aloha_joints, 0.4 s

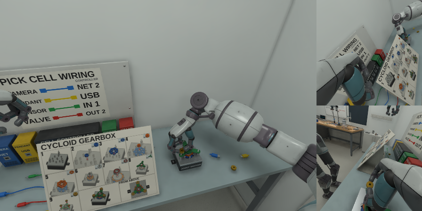R joints 39 57 -30 96 103 -89 -50, 527 -343 962, -34 7 -94, 19 98 1, 9, tips 24 36 133, 27 76 135, 8 55 80. L joints 109 63 -90 111 98 -59 -2, 643 217 1228, 0 0 -100, -65 76 0, 8, tips 24 -38 133, 26 -79 136, 9 -54 93. Torso joints 553. Base. Camera 130 -38 1552, 75 -35 -56, -42 -91 0
[1.903, 1.099, -1.570, 1.931, 1.702, -1.026, -0.032, 0.07, 0.024, -0.038, 0.133, 0.026, -0.079, 0.136, 0.009, -0.054, 0.093, 0.677, 0.994, -0.516, 1.673, 1.796, -1.555, -0.865, 0.08, 0.024, 0.036, 0.133, 0.027, 0.076, 0.135, 0.008, 0.055, 0.080, 0.553, 0.000, 0.000, 0.000]

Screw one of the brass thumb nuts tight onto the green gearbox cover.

[1.902, 1.099, -1.570, 1.931, 1.702, -1.025, -0.033, 0.07, 0.024, -0.038, 0.133, 0.026, -0.078, 0.136, 0.009, -0.055, 0.092, 0.680, 0.989, -0.521, 1.665, 1.792, -1.560, -0.875, 0.00, 0.025, 0.041, 0.131, 0.027, 0.072, 0.133, 0.008, 0.055, 0.079, 0.553, 0.000, 0.000, 0.000]
